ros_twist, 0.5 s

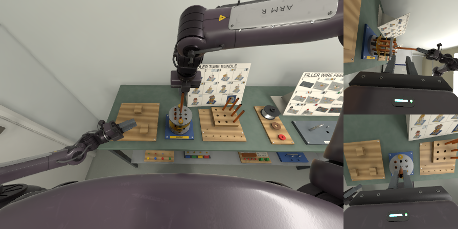R 501 -51 1182, 24 -1 -97, -1 -100 0, 13. L 416 198 1051, 48 -88 0, 0 0 100, 28. Base. Head 0 56. Camera 127 3 1562, 56 0 -83, 0 -100 0

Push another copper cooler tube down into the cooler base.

right_twist: {linear: {x: -0.002, y: 0.003, z: -0.028}, angular: {x: 0.00, y: 0.00, z: 0.00}}
right_gripper: {position: 0.008}
left_twist: {linear: {x: 0.000, y: -0.001, z: 0.000}, angular: {x: 0.00, y: 0.00, z: 0.00}}
left_gripper: {position: 0.028}
cmd_vel: {linear: {x: 0.000, y: 0.000}, angular: {z: 0.000}}
head: {pan: 0.00, tilt: 0.00}
